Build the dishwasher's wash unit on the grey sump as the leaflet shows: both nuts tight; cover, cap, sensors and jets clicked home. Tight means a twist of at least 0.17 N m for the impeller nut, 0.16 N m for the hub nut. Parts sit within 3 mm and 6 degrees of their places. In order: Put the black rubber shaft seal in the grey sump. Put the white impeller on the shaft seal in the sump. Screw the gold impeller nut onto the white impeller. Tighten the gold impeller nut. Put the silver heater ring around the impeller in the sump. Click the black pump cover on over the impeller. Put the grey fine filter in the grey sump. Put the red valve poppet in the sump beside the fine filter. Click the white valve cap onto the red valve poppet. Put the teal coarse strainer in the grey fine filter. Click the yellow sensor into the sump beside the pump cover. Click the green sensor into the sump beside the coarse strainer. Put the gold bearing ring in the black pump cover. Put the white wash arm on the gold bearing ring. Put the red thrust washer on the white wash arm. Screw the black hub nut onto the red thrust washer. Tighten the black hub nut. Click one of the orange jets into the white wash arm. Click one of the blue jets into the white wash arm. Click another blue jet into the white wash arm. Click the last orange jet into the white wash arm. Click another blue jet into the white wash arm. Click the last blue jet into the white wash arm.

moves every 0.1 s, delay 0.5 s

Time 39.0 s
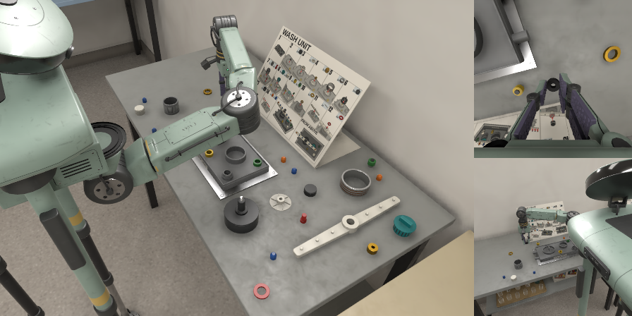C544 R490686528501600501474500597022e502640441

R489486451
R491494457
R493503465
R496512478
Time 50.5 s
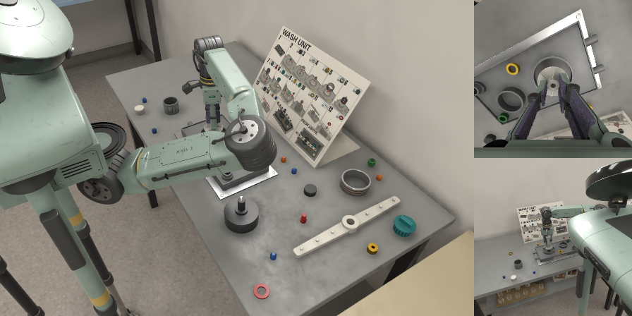C544 R480682483500600500491500600020e507629398

R500514500
R500508500
hold
R500501500500500500500
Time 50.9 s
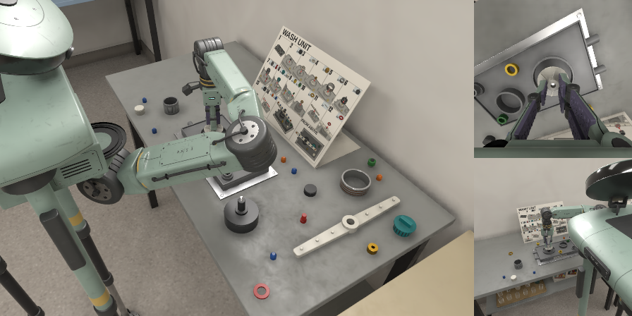C544 R480684483500600500491500600020e507630398

hold
R500501500500500500515
R500501500500500500510
hold
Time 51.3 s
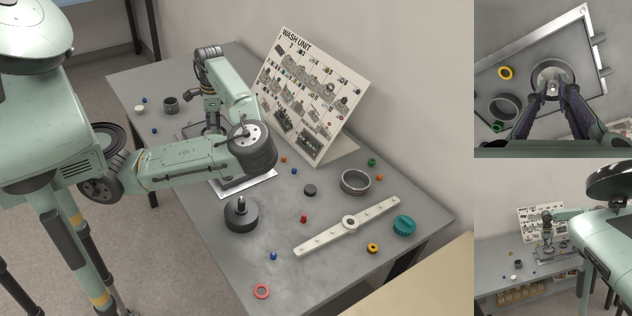C544 R480688483500600500491500600020e508632398

hold
R500498500
R500489500500502500500
R502478498500504500500
R509467491500506500500
R517463483500508500511
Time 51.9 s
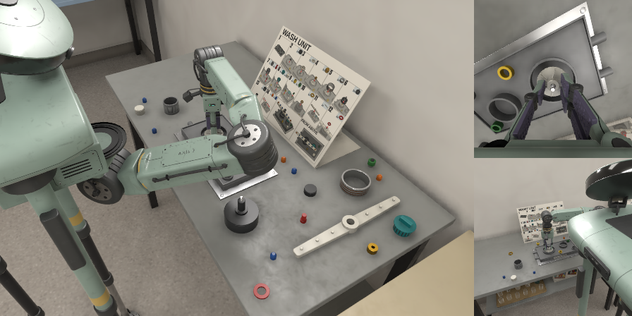C544 R480688483500600500491500600030e508632397

R527471474500509500500
R534485467500509500500
R538495463499509500500
R538499462499510500500
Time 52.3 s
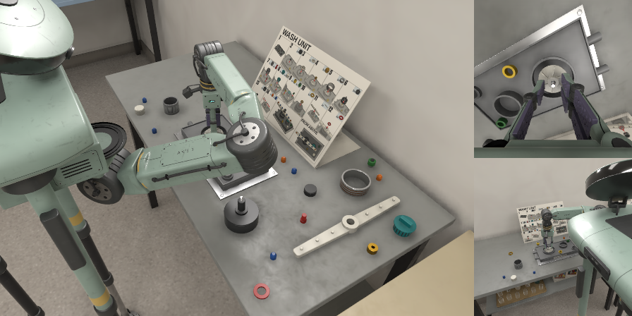C544 R480683483500600500494500600030e507630397

R539500461499510500500
R539500462500509500500
R539500462500509500500
R537500463499509500500
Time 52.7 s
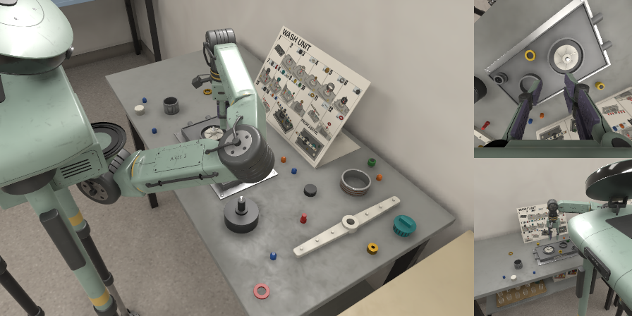C544 R491672472500600501507499600041e504627384

R538501462499509499500e487501476
R538501463499509499500e482488477
R538500463500509499500e483487481
R537499463500509499500
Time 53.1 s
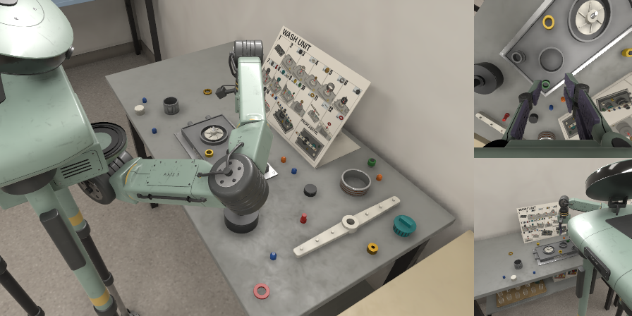C544 R508671456500600501521499598041e500631368

R538500462500509500500
R538500462499509500500
R538500463499509499500
R537500463500509499500
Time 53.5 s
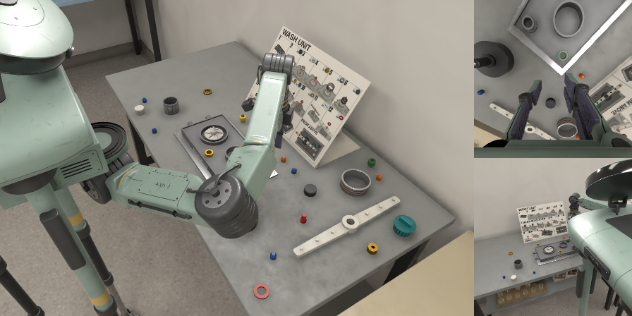C544 R527671437500600500536500593041e492630355

R537500463500509499500
R538501463499509499500
R539500463499509499500
R539500463499509499500
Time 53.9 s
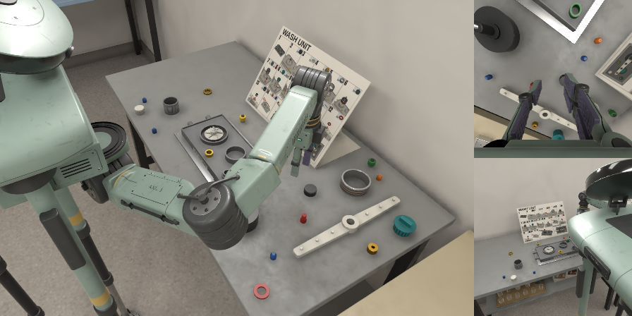C544 R542671422499600500547500588041e490631351

R539501463500509499500
R539503463500509499500
R535513467499508499500
R530525472499506499500
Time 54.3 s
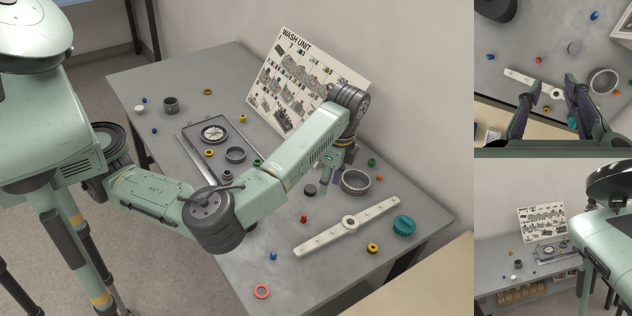C544 R558671406500600501559500581041e490633351

R521538482499503499500
R511546492
R504539499
R501528500
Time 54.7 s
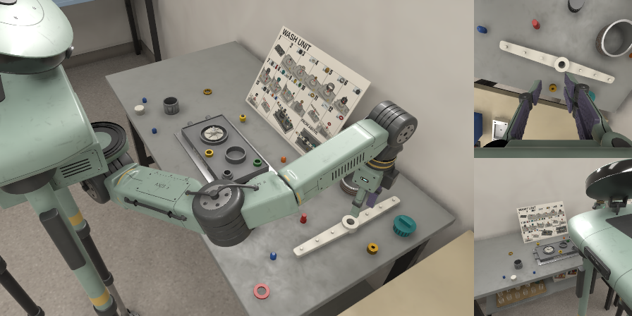C544 R575672389499600501570500572041e494634356

R500513501
R500505501
hold
hold
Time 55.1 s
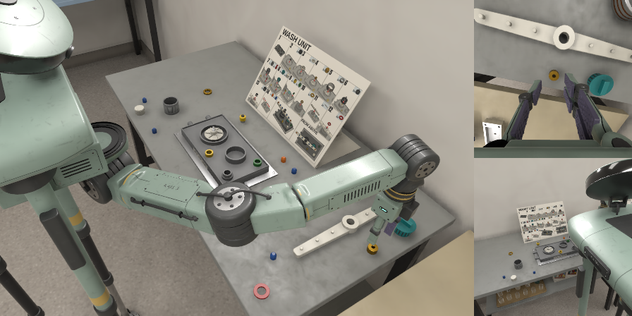C544 R584687380499600500574500568041e498641359

R500505500
R500510500500501500500
R500512500
R500510500
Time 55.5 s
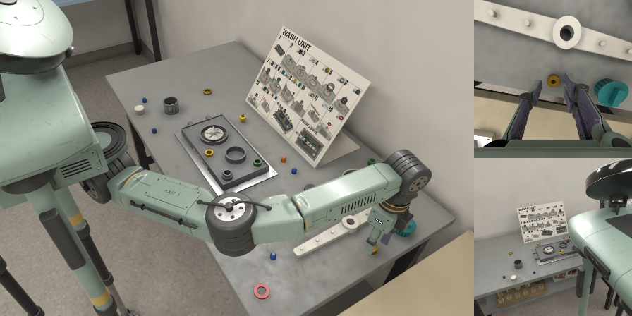C544 R584694380500600500573500568041e498645357

R500507500
R500504500
hold
hold
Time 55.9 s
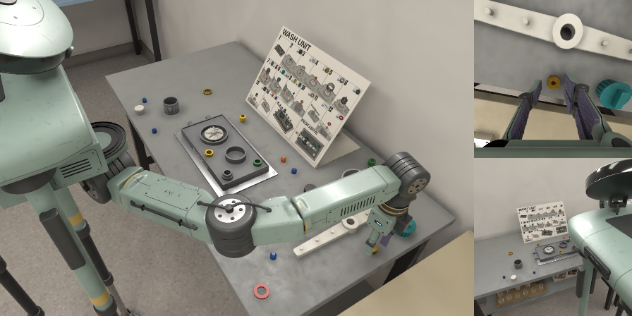C544 R584697380500600500574500567041e498646357

R500500500500500500475
hold
hold
hold
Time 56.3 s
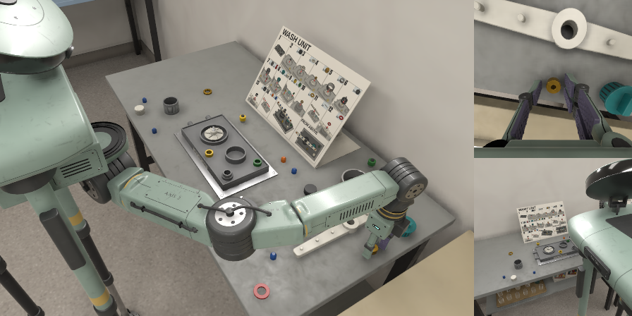C544 R584700380500600500574500567041e497648356

hold
hold
hold
hold
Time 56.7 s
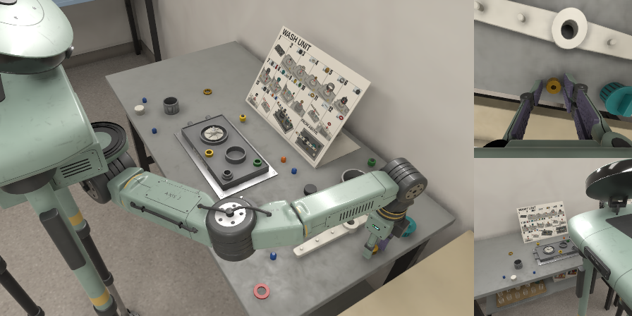C544 R584700380500600500574500567034e497648356

R500498500
R500491500
R500483500
R500479500
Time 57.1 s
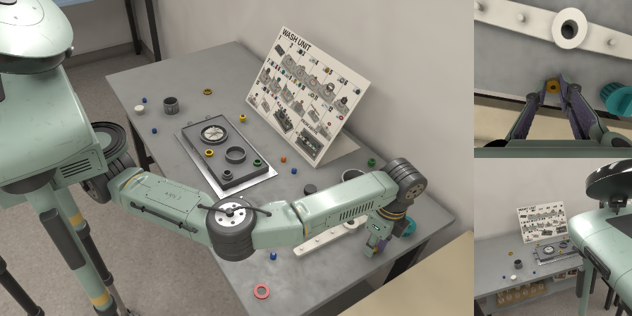C544 R584700380500600500574500567023e497648356

R500481500
R500489500
hold
hold
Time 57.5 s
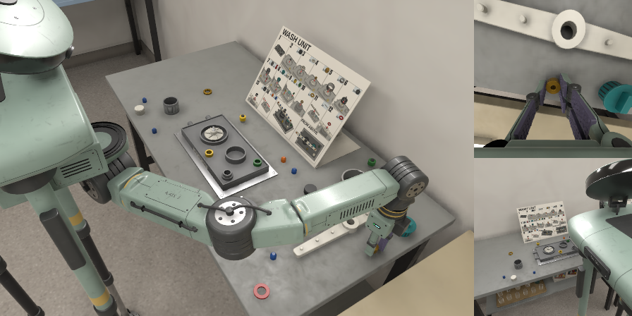C544 R584698380500600500574500567023e497647356

R496493504500496500500
R490487510500491500500
R481488518500487500500
R473493526500484500500
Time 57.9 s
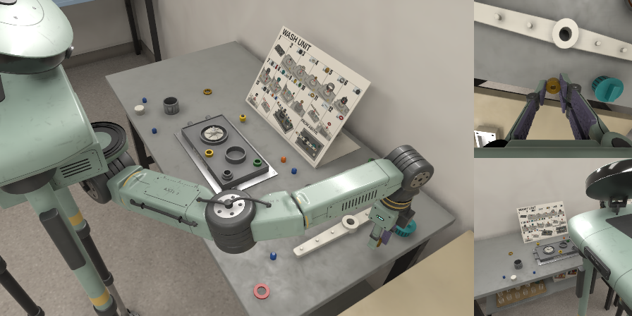C544 R584691380500600500574500567023e498643357

R470496530500483501500
R469495531501482501500
R469495531501482501500
R468495531500482501500
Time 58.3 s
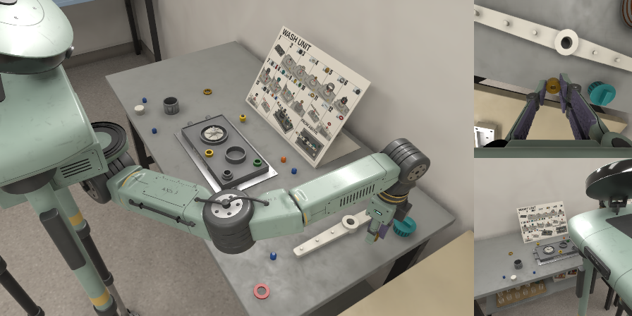C544 R581688383501600500568500574023e497642356

R468495532500482501500
R468495532500481501500
R469495531501482501500
R469495531501482501500
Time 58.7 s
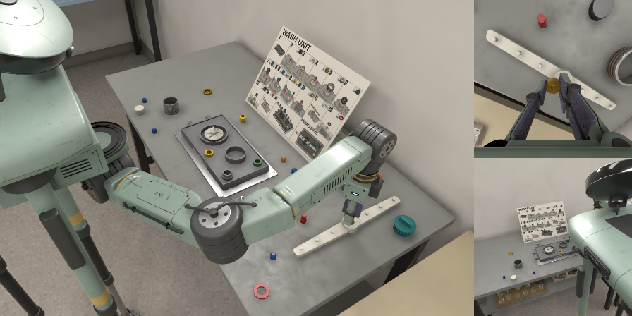C544 R568685396501600500546500589023e492640350

R469495531500482501500
R469494531500482501500
R469495531500482501500
R468495532500482501500
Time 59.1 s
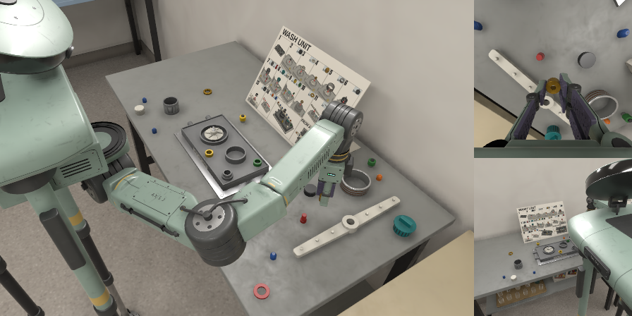C544 R554683409501600500520500598023e490639348

R468495532500482501500e502483510
R469495531501482500500e501480511
R468494531501482500500
R469495531500482501500
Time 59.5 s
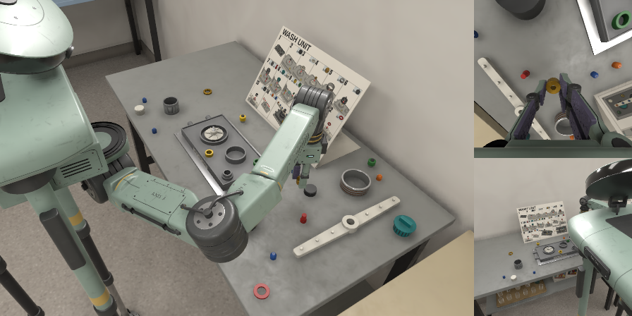C544 R541681423500600500493500600023e491638349

R470495531500482501500
R470495531500482500500
R468495531501482500500
R468495532501482501500
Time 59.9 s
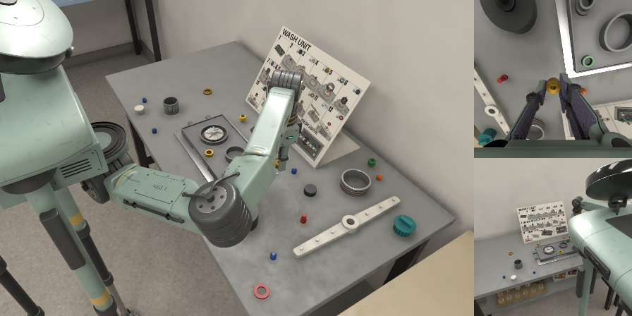C544 R527679437501600500466500594023e492633354

R469495531500482501500
R469495531500482500500
R468494531500482500500e509493531
R468494531500482500500e508493532
